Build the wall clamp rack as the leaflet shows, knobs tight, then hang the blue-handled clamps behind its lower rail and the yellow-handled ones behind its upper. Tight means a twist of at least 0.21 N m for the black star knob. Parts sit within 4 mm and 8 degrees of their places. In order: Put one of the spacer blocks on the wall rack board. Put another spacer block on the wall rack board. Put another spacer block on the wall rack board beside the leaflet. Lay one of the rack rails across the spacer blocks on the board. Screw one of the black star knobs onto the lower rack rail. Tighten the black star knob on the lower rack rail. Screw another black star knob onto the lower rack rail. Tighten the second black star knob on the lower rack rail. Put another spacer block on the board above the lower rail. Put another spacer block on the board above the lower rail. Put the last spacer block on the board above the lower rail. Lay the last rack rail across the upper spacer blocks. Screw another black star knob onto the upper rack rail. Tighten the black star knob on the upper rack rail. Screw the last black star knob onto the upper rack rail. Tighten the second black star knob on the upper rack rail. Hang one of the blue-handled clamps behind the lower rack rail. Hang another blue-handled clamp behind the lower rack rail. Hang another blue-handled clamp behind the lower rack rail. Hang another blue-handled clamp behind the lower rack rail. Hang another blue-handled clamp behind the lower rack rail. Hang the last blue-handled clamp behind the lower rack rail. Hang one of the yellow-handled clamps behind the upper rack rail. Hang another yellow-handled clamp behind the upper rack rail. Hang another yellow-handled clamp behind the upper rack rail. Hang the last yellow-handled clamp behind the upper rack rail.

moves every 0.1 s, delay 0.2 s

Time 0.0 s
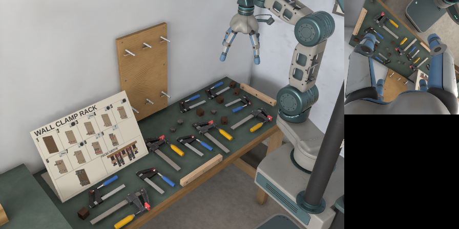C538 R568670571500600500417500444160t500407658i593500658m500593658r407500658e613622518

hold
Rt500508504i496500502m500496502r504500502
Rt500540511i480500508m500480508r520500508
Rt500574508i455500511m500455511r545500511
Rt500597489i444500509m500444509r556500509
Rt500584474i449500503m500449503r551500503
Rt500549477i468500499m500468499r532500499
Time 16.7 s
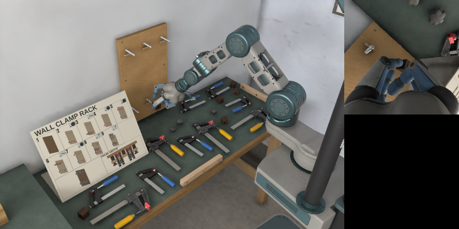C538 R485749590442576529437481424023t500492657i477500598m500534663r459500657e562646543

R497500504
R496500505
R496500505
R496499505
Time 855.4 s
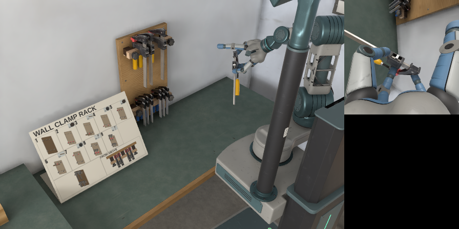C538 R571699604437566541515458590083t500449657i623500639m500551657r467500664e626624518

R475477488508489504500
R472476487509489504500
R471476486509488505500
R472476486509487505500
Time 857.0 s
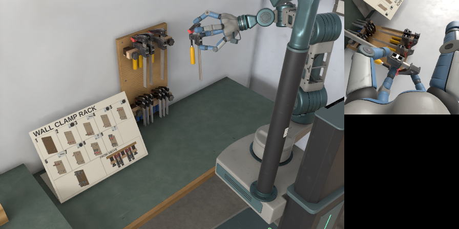C538 R526655584405531509478417551083t500449657i623500639m500551657r467500664e620624524

R481467494509489505500
R480466495508490504500
R480467496506492504500
R487479498504496503500
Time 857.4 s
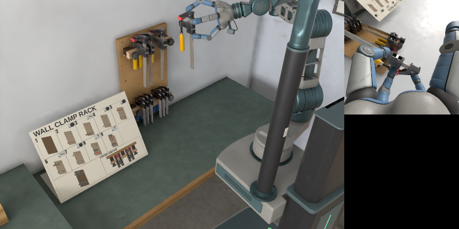C538 R518641581403526496475410536083t500449657i623500639m500550657r467500664e615625533

R495491499
hold
hold
R488496509501498501500e493505515
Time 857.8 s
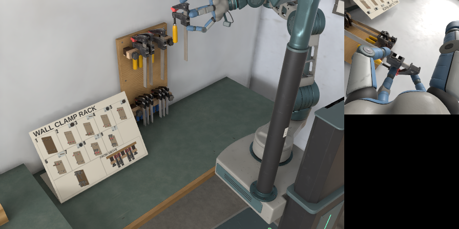C538 R514635581403524494475409532083t500449657i623500639m500550657r466500664e613625535

R476492517502497501500e483508530
R471495526502498501500
R473498528
R480499525
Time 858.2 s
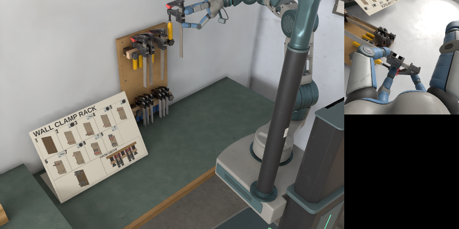C538 R506634587403524491475408530083t500449657i623500639m500550657r466500664e607628545

R486500519500500501500
R493500510
hold
R501498500
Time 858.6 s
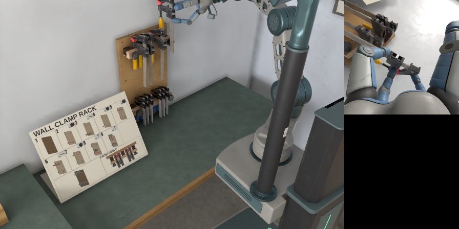C538 R499634596403523491475408530083t500449657i623500639m500550657r466500664e600631555

hold
hold
R500499500501500501500
hold
hold
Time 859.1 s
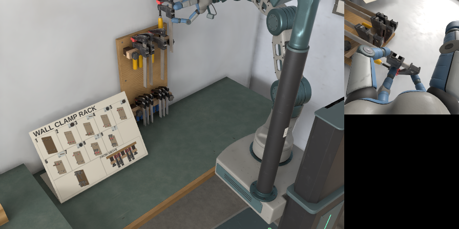C538 R499634596403523491476408530083t500449657i623500639m500550657r466500664e600631555

hold
R500499500500499500500
R498500500500498501500
R496501501500497501500
R496501500500496501500
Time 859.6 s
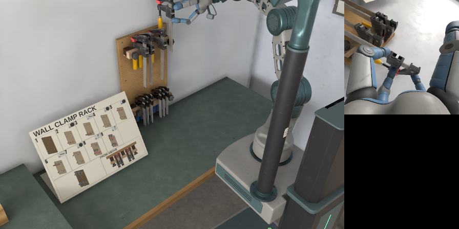C538 R499634596403522490476408529083t500449657i623500639m500550657r466500664e599632556

R496501500500496501500
R497501500
R498502501500499501500
R499504500500499501500
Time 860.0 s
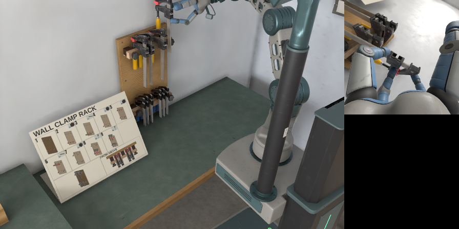C538 R498635596404522485475408528083t500449657i623500639m500550657r466500664e597634560

R500505500
R500505500
R501504499
R501505500
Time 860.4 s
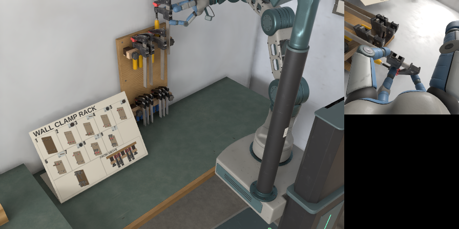C538 R497637596404521484475407528083t500449657i623500639m500550657r466500664e597634560

R500505500
R500505500
R500505499
R501505499
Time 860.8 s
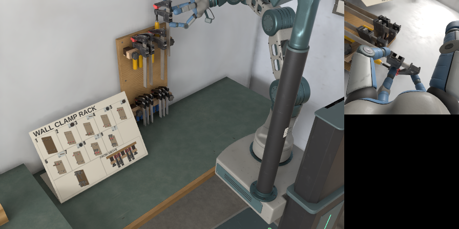C538 R497639596404521484475407528083t500449657i623500639m500550657r466500664e597634560

R501505499
R500505500
R500505500
R500505500
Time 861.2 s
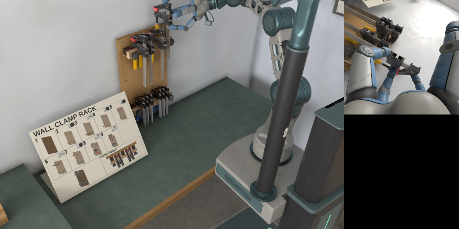C538 R497642596404521484475407528083t500449657i623500639m500550657r466500664e598634559

R501505500
R501505499
R500505499
R500504499
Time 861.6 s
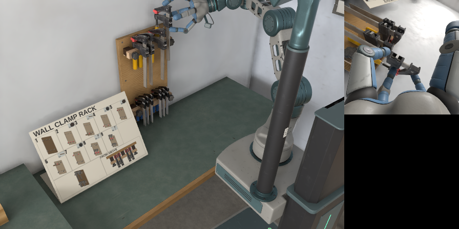C538 R497645596403521484475407528083t500449657i623500639m500550657r466500664e598634559

R500505500
R501505500
R500505500
R500504500
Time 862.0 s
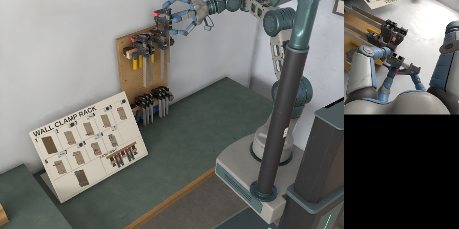C538 R497647596404521484475407528083t500449657i623500639m500550657r466500664e598634559

R500505500
R501505500
R501505499
R500505499
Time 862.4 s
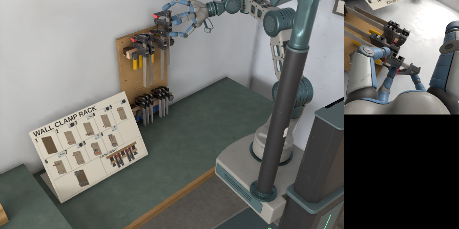C538 R497650596404521484475407528083t500449657i623500639m500550657r466500664e599635559

R500505500
R500504500
R500504500
R500505499
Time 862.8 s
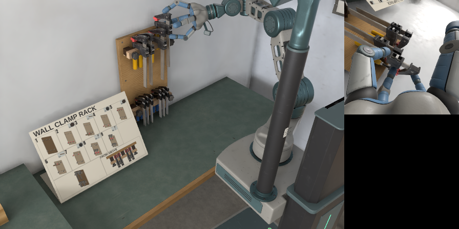C538 R497652596404521484475407528083t500449657i623500639m500550657r466500664e599635559

R501505499
R501505500
R501505500
R500505500
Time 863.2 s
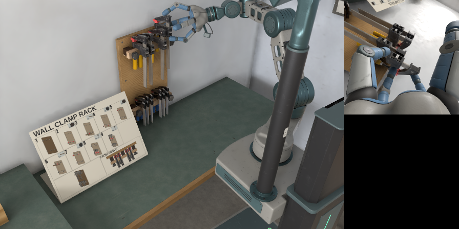C538 R497655596404521484475407528083t500449657i623500639m500550657r466500664e599635559

R500505500
R500505500
R501505500
R501504500
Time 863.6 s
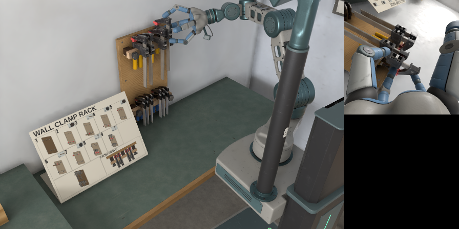C538 R497657596404521484475407528083t500449657i623500639m500550657r466500664e599636560

R500504499
R500505499
R500505499
R501505500
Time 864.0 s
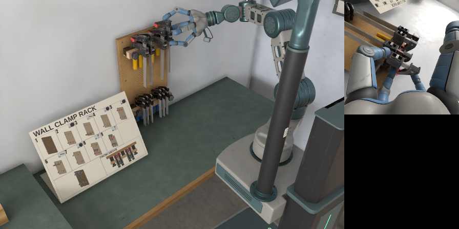C538 R497660596404521484475407528083t500449657i623500639m500550657r466500664e599636560

R500505500
R500505500
R500505500
R500504501
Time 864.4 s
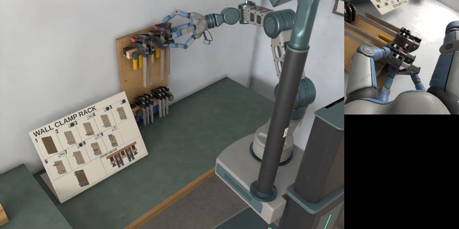C538 R497662596404521484475407528083t500449657i623500639m500550657r466500664e599636560

R500504501
R500503501
R500502500
R500502500
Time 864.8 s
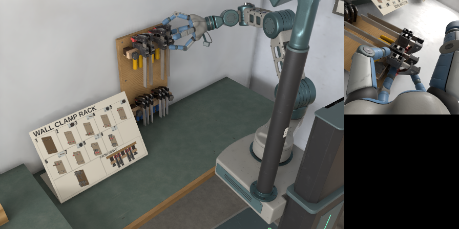C538 R497665596404521484475407528083t500449657i623500639m500550657r466500664e599637561

hold
R500501500
hold
R501501499
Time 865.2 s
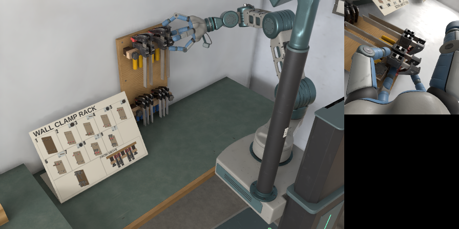C538 R497666597404521484475407528083t500449657i623500639m500550657r466500664e599637561

R501501499
hold
R500500500
R500501500
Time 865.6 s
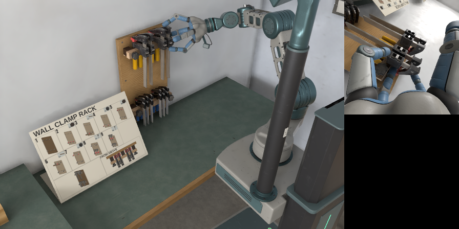C538 R497666596404521484475407528083t500449657i623500639m500550657r466500664e599637561

hold
R500501500
R500499500
hold
hold
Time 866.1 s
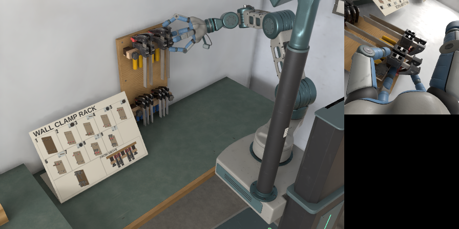C538 R497667596403521484475407528083t500449657i623500639m500550657r466500664e599637561

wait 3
Rt500493500m500498499r495500499
Rt500480499m500513500
Rt500477499r495500499
Rt500482498m500513500r495500499
R500501500t500501500m500507500r495500499
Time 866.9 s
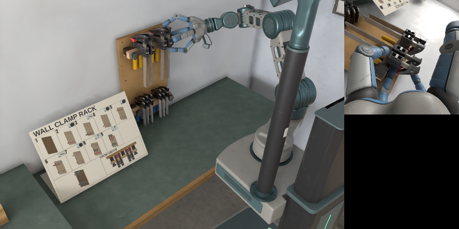C538 R497666596403521484475407528099t500437657i623500639m500555657r463500664e599637561

Rt500510501m500501500r497500499
Rr500500498
Rt500506501r502500498
Rr503500498
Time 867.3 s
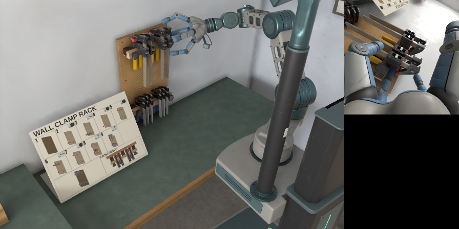C538 R497666596403521484475407528111t500434657i623500639m500564657r458500663e599637561

Rm500499500r505500498
Rt500501500r505500498
Rr505500498
R501500500r504500498
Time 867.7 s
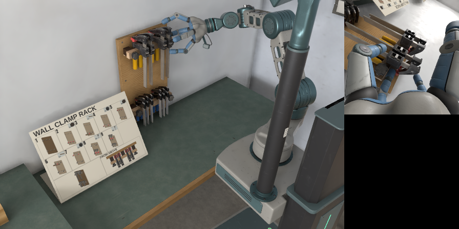C538 R497666596403521484475407528106t500437657i623500639m500563657r463500660e599637561

R504499501
R509497503
R515494505
R519493507
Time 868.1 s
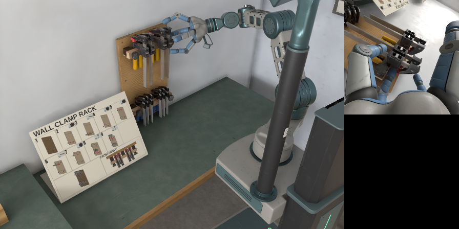C538 R499666597403521484475407528106t500438657i623500639m500562657r467500658e600637561

R520492506
R520491505
R520491504
R520491504
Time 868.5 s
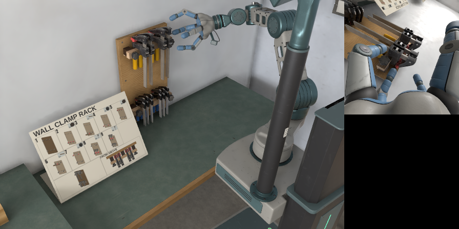C538 R507663599403521484475407528106t500438657i623500639m500562657r467500658e604637561

R516492503
R511494502
R506497500
hold
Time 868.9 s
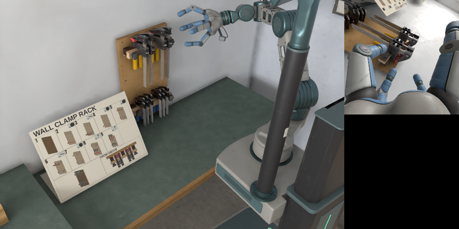C538 R514659600403521484475407528106t500438657i623500639m500562657r467500658e607637561

hold
hold
R503501494501502500500t500512500i501500499m500488500r429500494
R508501485502505499500r409500480
R513501473502508499500t500512500m500488500
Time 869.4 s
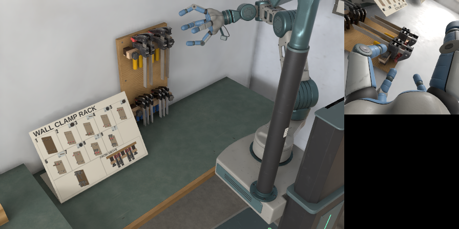C538 R515659600403521485475407528105t500438657i623500639m500562657r466500658e608636559

R515503468503510499500t500512500m500488500
R510506470504512499500t500512500m500488500
R503507476504512498500t500512500m500488500
R494510481504512498500t500512500m500488500
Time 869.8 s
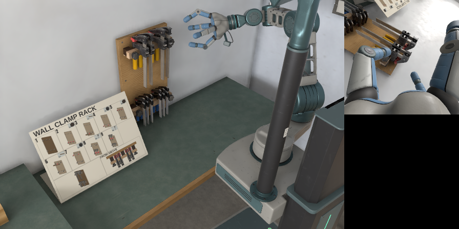C538 R520661588402522501479406527069t500457658i624500638m500545658r377500639e616628538

R489512484504513498500t500512500m500488500
R485514483505513498500t500512500m500488500
R482516481505513498500t500512500m500488500
R479518481504513498500t500511500m500488500
